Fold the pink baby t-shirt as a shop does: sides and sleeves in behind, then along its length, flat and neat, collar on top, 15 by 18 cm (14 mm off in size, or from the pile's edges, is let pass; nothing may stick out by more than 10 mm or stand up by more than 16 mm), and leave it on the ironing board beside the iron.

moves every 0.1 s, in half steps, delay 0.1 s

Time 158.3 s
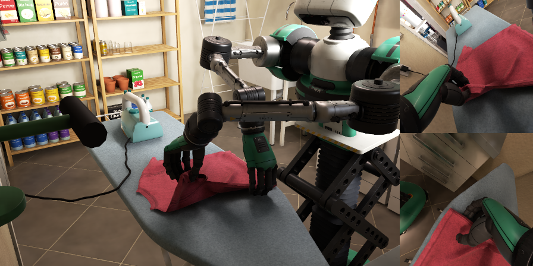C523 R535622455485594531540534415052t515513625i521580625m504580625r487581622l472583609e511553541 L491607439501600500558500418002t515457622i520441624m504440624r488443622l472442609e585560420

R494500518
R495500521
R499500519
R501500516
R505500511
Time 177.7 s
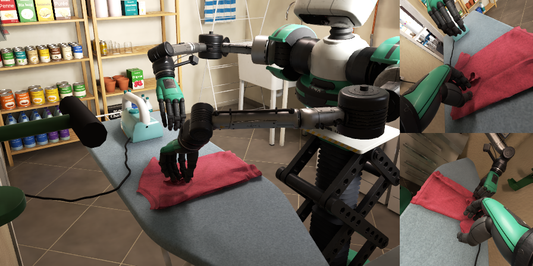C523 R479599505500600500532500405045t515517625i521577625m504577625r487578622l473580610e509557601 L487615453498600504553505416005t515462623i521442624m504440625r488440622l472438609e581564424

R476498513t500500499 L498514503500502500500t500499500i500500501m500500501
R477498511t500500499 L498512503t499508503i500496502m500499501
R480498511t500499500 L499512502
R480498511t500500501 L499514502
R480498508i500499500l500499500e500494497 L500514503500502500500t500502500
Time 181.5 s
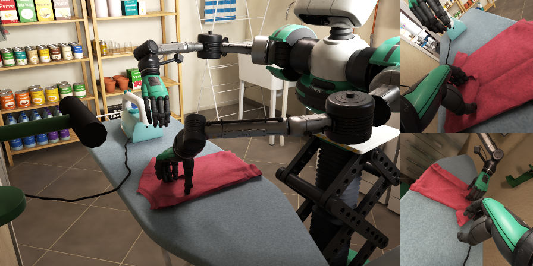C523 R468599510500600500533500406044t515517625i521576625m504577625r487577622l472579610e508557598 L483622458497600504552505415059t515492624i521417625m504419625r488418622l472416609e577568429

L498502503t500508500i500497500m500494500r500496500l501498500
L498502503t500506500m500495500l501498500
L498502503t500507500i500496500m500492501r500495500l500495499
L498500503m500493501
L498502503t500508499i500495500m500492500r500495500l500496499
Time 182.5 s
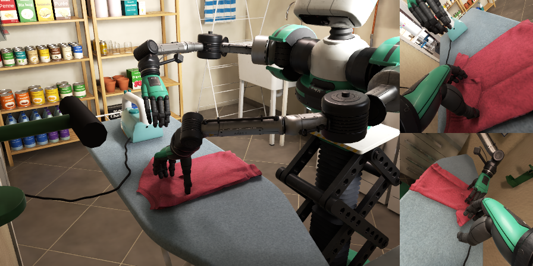C523 R468599510500600500533500406044t515517625i521576625m504577625r487577622l472579610e508557598 L481622461497600504552505415086t515506624i521406625m504403625r488406622l472405607e575568431

L498500506t500505499i500496500m500498500r500496500l500497498
L497500505t501503499i500497500
L497502505t501505499i500496500m500496500r500495499l500496498
L498502503t501503499i500497500
L498500503t500501500
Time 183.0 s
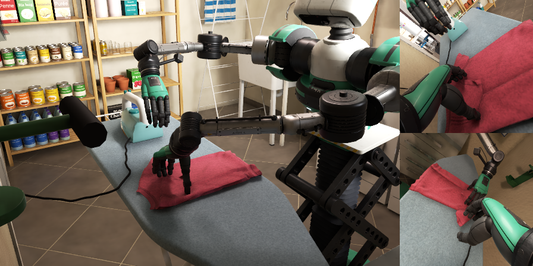C523 R468599510500600500533500406044t515517625i521576625m504577625r487577622l472579610e508557598 L480623462497600504552505415096t515511623i521400625m504400625r488400622l473402605e574569432

Lt500499500r500499500
Lt500498501
Lt500497501
Lt500496501
L502496501498498499500t500495501r500501500l500501500
L502488501497498498500t500494502
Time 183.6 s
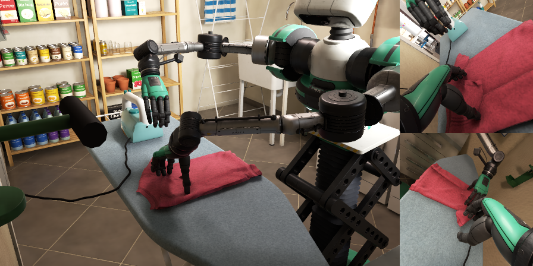C523 R468599510500600500533500406044t515517625i521576625m504577625r487577622l472579610e508557598 L480623462497600504552505415096t515510623i521399625m504399625r487398621l472399604e574569432

L502482501497498498500i500501500m500501500r500502500
L502480501497500498500t500498500l499498499
L503478500497498498500t500499500i500501500r500505500l499500500
L504478501497498498500t500493501i500504501m500503500r500505500l499501501
L507478500498498499500t499500500i500501500m500501500r500502500l500499500
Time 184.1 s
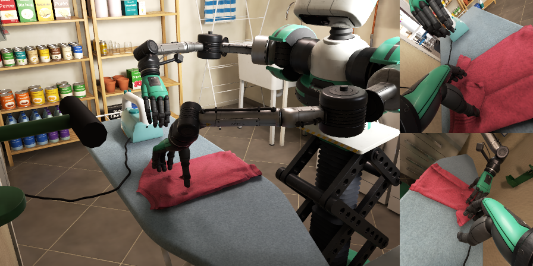C523 R468599510500600500533500406044t515517625i521576625m504577625r487577622l472579610e508557598 L481618463499600501554501416089t516504625i521400625m504400625r488402621l473404606e574566432

L510476503500498500500t500495501i500503501m500502501r500499500
L518474503500496500500t500502499i500500499m500503500r500501500l500501500
L525472503500496500500i499500500m500501500
L530472506500496500500t500496500i500503500m500502500r500504500l500501501e528478471
L536472508500496500500t500498499i500504500m500504500
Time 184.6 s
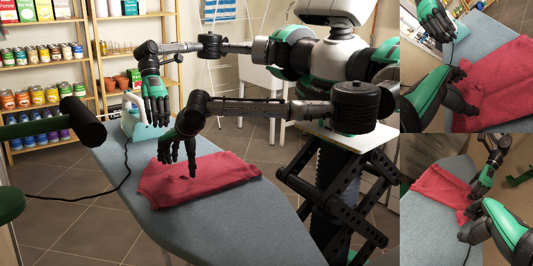C523 R468599510500600500533500406044t515517625i521576625m504577625r487577622l472579610e508557598 L485611463499600500556500417085t515502625i521402626m504403625r488405621l473407608e578562427

L539474508500494500500t500497500m500505500r500504500l499501500
L540476509501494498500t500498500i500503500m500505500
L541478512501496498500t500496500i500504500m500505500r500504500l500503501
L539482511500496500500i500504500
L537486509501494498500i500503500m500504500r500503500l500502501
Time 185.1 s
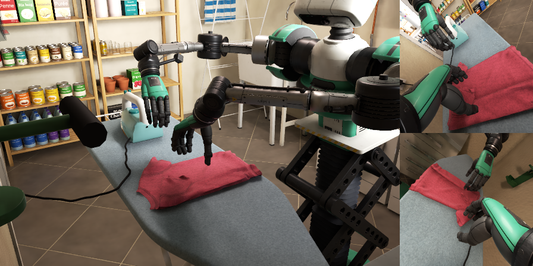C523 R468599510500600500533500406044t515517625i521576625m504577625r487577622l472579610e508557598 L496605466499600500560500420071t515496625i521410626m504410625r488410621l472409608e587557419

L536488511501494498500t500501500i500499500m500501500e527482482
L535490513500496500500t500494500i500503500m500502500r500503500l500503501
L537490514500496500500t499499500i500501500m500502500
L537492514501494498500t500497500i500504500m500504500r500503500l500503500
L538492512t500498500i500504500
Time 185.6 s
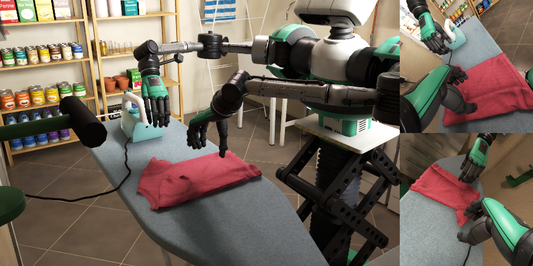C523 R468599510500600500533500406044t515517625i521576625m504577625r487577622l472579610e508556598 L506602469499600500564501423065t515493625i521412626m504414625r488414621l472412610e595554414

L538492515500496500500t500496500i500501500m500501500r500502500l500502500
L538492515500494500500t500500499i500501500m500502500l500501500
L538494515500494500500t500497500i500504500m500503500r500502500l500502500
L540496516498494499500t500496500i500503500m500502500e524488490
L542496517500494497500t500498500i500501500m500502500r500502500l500501500e523486492
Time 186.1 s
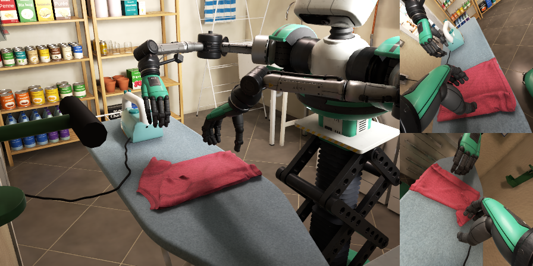C523 R468599510500600500533500406044t515517625i521576625m504577625r487577622l472579610e508556598 L516601473499600500568501427057t515490624i521417626m504418625r488417621l472416609e602552410

L542496517501494498500t500498500i500501500r500502500l500501500e526488491
L531496515t500491499i500505499m500503499
Lt500499500i500501500m500501500
Li501500500
L500502500i500499500
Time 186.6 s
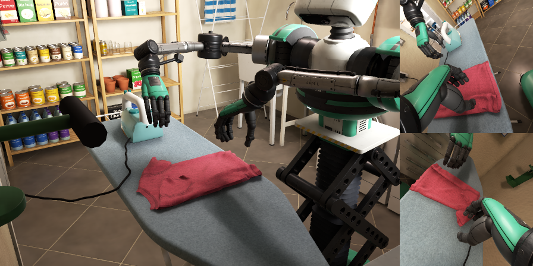C523 R468599510500600500533500406044t515517625i521576625m504577625r487577622l472579610e508556598 L523600476500600500570500429049t515484624i521420625m504420625r488419621l472417609e607549408

hold
R500504493
R498514479
R493522468
R492524467
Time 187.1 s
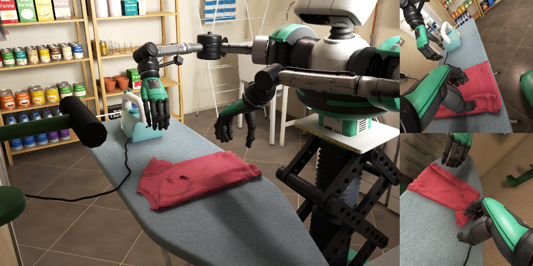C523 R468601507500600500533500406044t515517625i521576625m504577625r487577622l472579610e507557596 L523600476500600500570500429051t515486624i521420625m504420625r488419621l472417609e607549408

R492524470
R495522472 L500498500
R496520475
R495522477
R495522479
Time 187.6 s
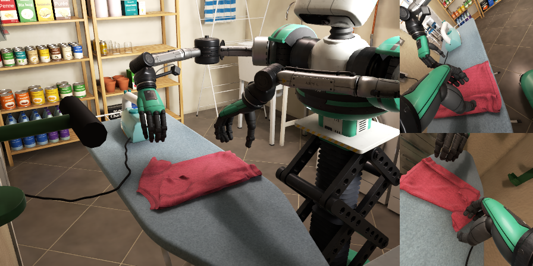C523 R466607499500600500533500406044t515517625i521576625m504577625r487577622l472579610e505559589 L523600476500600500570500429051t515486624i521420625m504420625r488419621l472417609e607549408

R497522480
R497522483
R496522485
R496522488
R496522488
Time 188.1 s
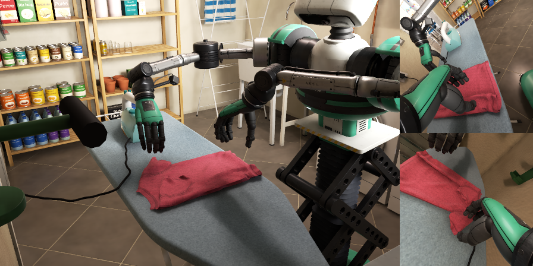C523 R465613495500600500533500406044t515517625i521576625m504577625r487577622l472579610e504562583 L523600476500600500570500429051t515486624i521420625m504420625r488419621l472417609e607549408

R498522489
R497520490
R497518493
R499518494
R500516497
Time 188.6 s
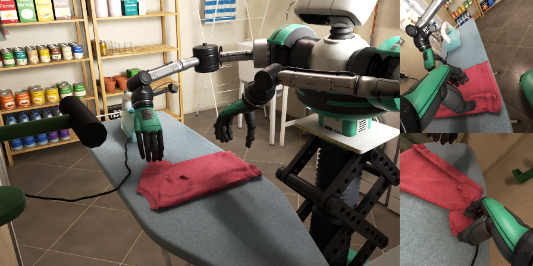C523 R464619492500600500533500406044t515517625i521576625m504577625r487577622l472579610e504565580 L523600476500600500570500429051t515486624i521420625m504420625r488419621l472417609e607549408

R500514500
R500512500
R500512500
R500510500e500498500
R500508500
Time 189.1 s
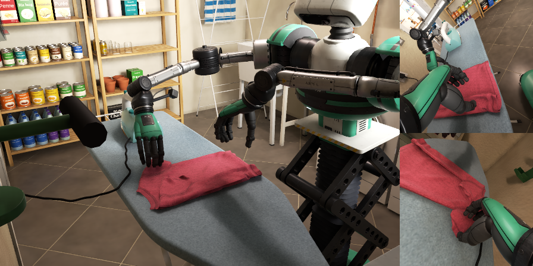C523 R464623492500600500533500406044t515517625i521576625m504577625r487577622l472579610e504567579 L523600476500600500570500429051t515486624i521420625m504420625r488419621l472417609e607549408

R500506500
hold
hold
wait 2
R500504500
R500506500
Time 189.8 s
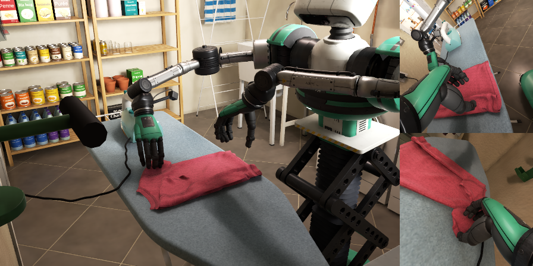C523 R464624492500600500533500406044t515517625i521576625m504577625r487577622l472579610e504566579 L523600476500600500570500429051t515486624i521420625m504420625r488419621l472417609e607549408

R502506501
R502506501
hold
R500506500
Rt500500499i500501500
hold
Rm500500501
hold
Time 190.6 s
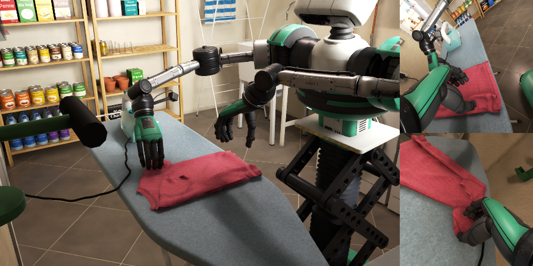C523 R464625491500600500533500406044t515517624i521576625m504576625r487577622l472579610e504567579 L523600476500600500570500429051t515486624i521420625m504420625r488419621l472417609e607550408

hold
Rt500503500i500499500r500496500l500497500
R501508498t501510499i500495500m500498500r500494500l500494500
Rt501518497i500491499m500496499
R501508498t501519496i500490498m500494499r500496500l500496500
R501508498t501514497i499490498m500494499r500496500l500496500
Ri499492499m500494500r500495500l500495500
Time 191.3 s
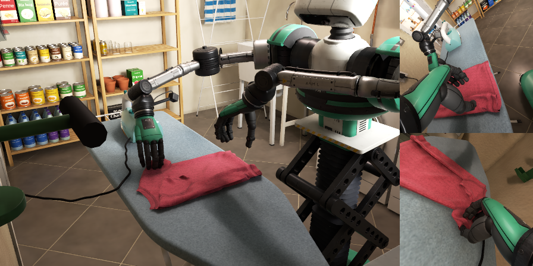C523 R464625490500600499533500406019t516536621i521568624m504571624r487570622l472572610e504567578 L523600476500600500570500429051t515486624i521420625m504420625r488419621l472417609e607550408

R500506500t500505499i500493499m500494500r500495500l500495500
R500506500r500496500l500496500
R500508500t500504499i500495499m500495500r500496500l500496500
R501508498t500501500
Rt500504499i500495499m500496500r500497500l500497499
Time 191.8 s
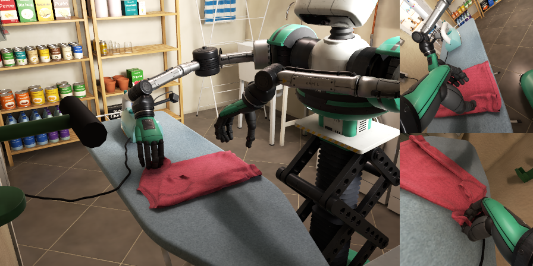C523 R465625490500600499533500406006t516542620i521561623m504565624r487563622l472565610e504567578 L523600476500600500570500429051t515486624i521420625m504420625r488419621l472417609e607549408

R500508500m500496500r500497500l500497500
R500508500t500506499i500495500
R500508500t500506498i500495499m500497500
R500508500t500507498i500495499m500496500r500498500l500498500
R501510498t501508497i500494498r500497500l500497500
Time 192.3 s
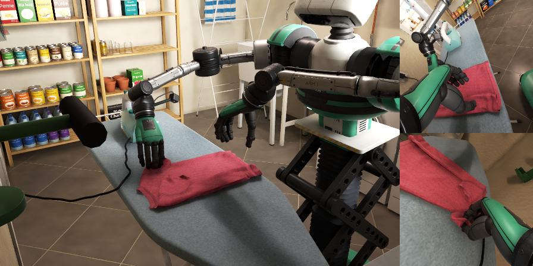C523 R465625489500600499533500406003t516542621i521558624m504562624r487560622l472562610e504567577 L523600476500600500570500429051t515486624i521420625m504420625r488419621l472417609e607549408

R501508498m500496499
R501508498t501509497
R501508498i499494498
R501508498
R502508497i499493498m500497500r500499500l501499500
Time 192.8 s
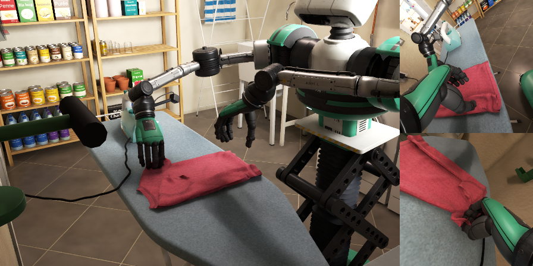C523 R465625488500600500533500406002t517542621i521558624m504559623r487557622l472559610e504567577 L523600476500600500570500429051t515486624i521420625m504420625r488419621l472417609e607550408

R501508496
Rt500509497
Rt501510497i500492498m501498500r500499500l500499500
R501508498
Rt501511496m500497500r500499500l500499500
Ri500491497r500499500l500498500
Rt500512495m500497499r500498500
Rm500497499
Ri499491497
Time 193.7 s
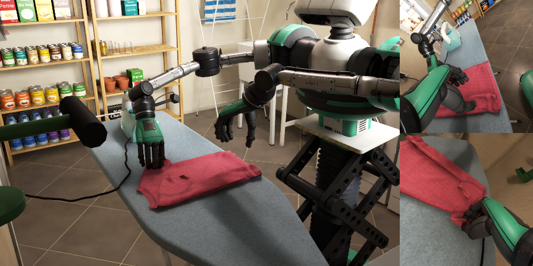C523 R466625488500600500533500406000t517542622i521557625m504557624r487554622l473556610e504567576 L523600476500600500570500429051t515486624i521420625m504420625r488419621l472417609e607549408

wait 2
R501502498t501513495m501497499
R502494497501498498500l500499500
R502488494m500496499
R503482492r500499500
R505480493500498500500i499490496
R505480493t501513495
